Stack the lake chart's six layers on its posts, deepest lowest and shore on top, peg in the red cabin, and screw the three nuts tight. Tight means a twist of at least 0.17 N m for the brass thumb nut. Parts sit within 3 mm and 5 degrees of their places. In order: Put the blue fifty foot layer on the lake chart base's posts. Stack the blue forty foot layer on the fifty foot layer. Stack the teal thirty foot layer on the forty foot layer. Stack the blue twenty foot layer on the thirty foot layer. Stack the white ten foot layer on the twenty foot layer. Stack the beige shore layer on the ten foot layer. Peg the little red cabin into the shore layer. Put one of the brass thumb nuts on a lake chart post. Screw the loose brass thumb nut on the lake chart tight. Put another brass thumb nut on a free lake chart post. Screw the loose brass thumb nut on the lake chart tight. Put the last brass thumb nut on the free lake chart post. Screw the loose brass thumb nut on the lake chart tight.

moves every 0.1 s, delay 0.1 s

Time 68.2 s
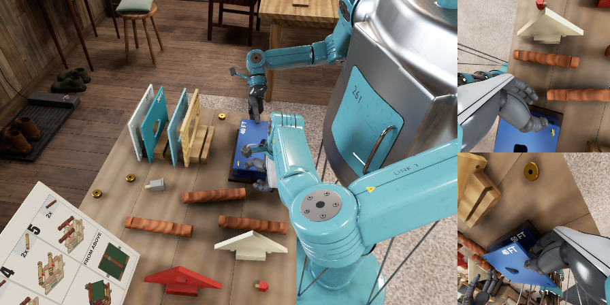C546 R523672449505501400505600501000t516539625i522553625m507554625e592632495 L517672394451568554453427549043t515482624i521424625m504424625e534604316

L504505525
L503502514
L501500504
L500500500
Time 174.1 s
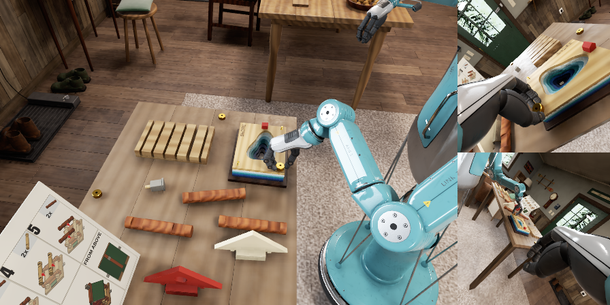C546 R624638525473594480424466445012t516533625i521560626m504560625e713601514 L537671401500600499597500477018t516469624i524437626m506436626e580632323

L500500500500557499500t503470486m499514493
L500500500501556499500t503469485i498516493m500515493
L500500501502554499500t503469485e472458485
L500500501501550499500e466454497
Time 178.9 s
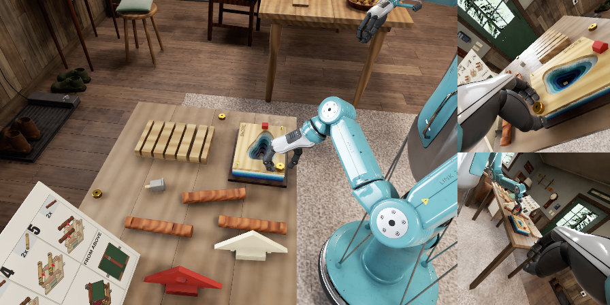C546 R624638525473594480424466445012t516533625i521560626m504560625e713601514 L537671401499600499600501506036t515479624i524428626m506428625e583637334

L499501500500504499500t500488500i500513500m500512500
L500501500500508500500t500489500i500507500m500510500
L500501500500527500500t500496500i499505499m500505500
L500501500500546499500t500496498i499505498m500503498
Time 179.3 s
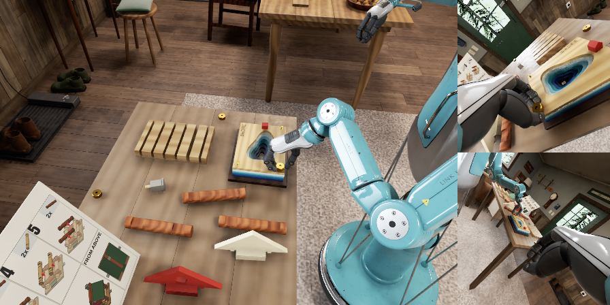C546 R624638525473594480424466445012t516533625i521560626m504560625e713601514 L537671401500600499600500494018t515470625i524437626m506437626e582635328

L500501499500555499500t501483494i498511496m500508495
L501500499500557499500t502472489i497516495m499513494
L501500499501556499500t503470487i497516494m499514493e477462473
L501500500501554499500t503470487i497517494m499516493e470456484
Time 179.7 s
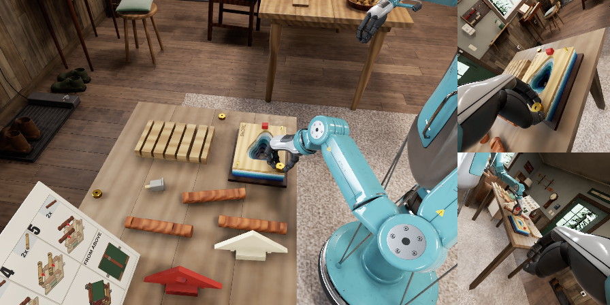C546 R624638525473594480424466445012t516533625i521560626m504560625e713601514 L537671401500600498565498424015t515469624i524439625m506437625e574621313

L500499499501549499500m500515493e467456496
L499499499500544499500t503472488i498515494e474468507
L498500499500543499500t503474489m500514494
L499500499500547499500t502476491i497513495m500513495
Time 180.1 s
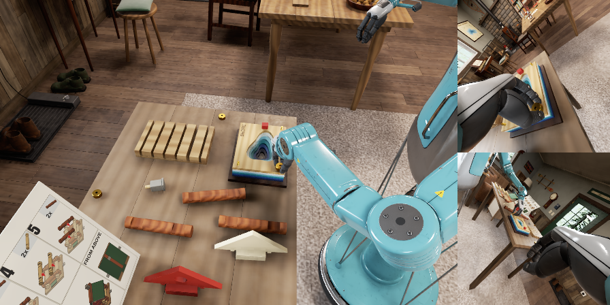C546 R624638525473594480424466445012t516533625i521560626m504560625e713601514 L537671401500600498499498400014t516468624i525440625m506438625e563608315

L499500500500551499500t501479492i497511496m500511496
L499500500500554499500t501480493
L499500500500556499500t501481493i498511496
L500500501499557500500m499510496
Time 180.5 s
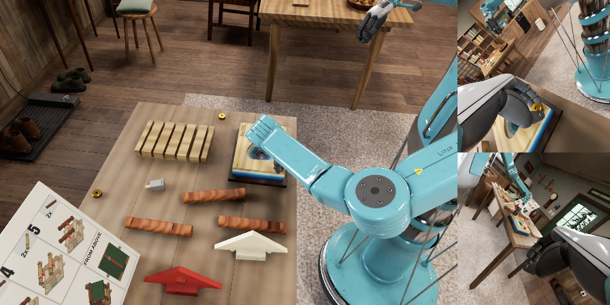C546 R624638525473594480424466445012t516533625i521560626m504560625e713601514 L537671401500600500430500429015t516468624i524440625m507437625e557609334

L500500501499558500500t500482494i498510497
L500500501499558500500e494488557
L500500501499558500500t500480493i498511496m499510495
L501500501499558500500
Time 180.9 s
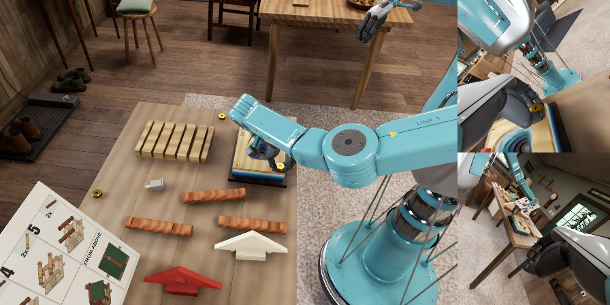C546 R624638525473594480424466445012t516533625i521560626m504560625e713601514 L536671401500600500401500517015t516469624i524440625m506438625e555604357

L501500501499555500500
L501500502499536500500t500478492m500510496
L501500502499515501500t500477491
hold
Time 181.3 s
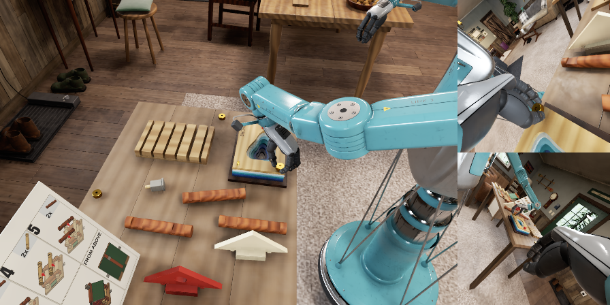C546 R624638525473594480424466445012t516533625i521560626m504560625e713601514 L536671401500600500424501565015t516469624i525440625m506438625e556603365

hold
L502499501500497500500t500482494i498509497m500509496
L502499502500490500500t500493498i499504499m500504499
L502499502500472501500t500501500i500499500m500499500e498500490
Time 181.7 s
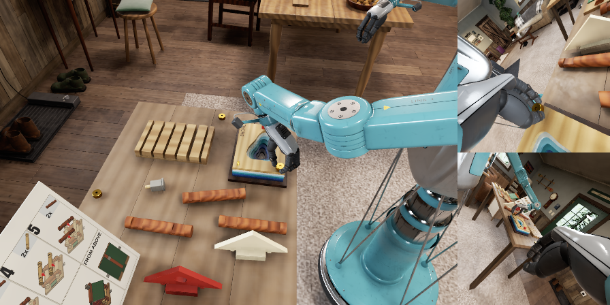C546 R624638525473594480424466445012t516533625i521560626m504560625e713601514 L537671401500600500420501560015t516469624i525440625m506437625e556603364

L501499501500453501500t500501500i500499500
L501499501500444500500t500502500i500498500m500498500
L500500500500443500500t500502500i500498500m500498500
L499500500500443500500t500505500i500495500m500495500e503509446
